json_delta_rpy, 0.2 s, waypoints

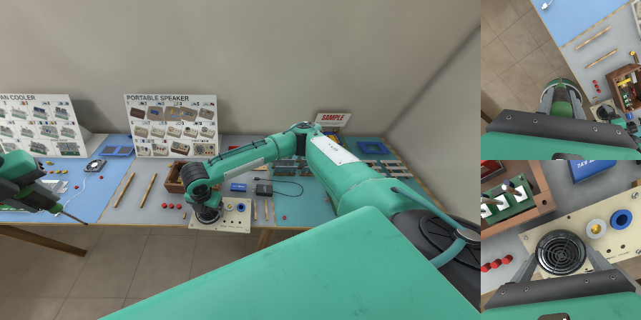R 406 -1 41, 0 -2 -100, -58 -81 2, 95. L 446 344 272, 3 2 -100, 45 -89 -1, 29. Base. Head -20 49. Camera 128 -25 614, 62 -23 -75, -34 -94 0

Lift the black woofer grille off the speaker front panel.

{"right": {"position": {"x": -0.4, "y": 0.3, "z": -0.7}, "rotation": {"roll": -0.2, "pitch": 0.1, "yaw": 0.0}, "grip": 0.78}, "left": {"position": {"x": -0.1, "y": -0.1, "z": 0.3}, "grip": 0.00}, "base": {"forward": 0.1, "left": 0.0, "turn_left": 0.0}, "head": {"pan": -0.1, "tilt": 0.0}}
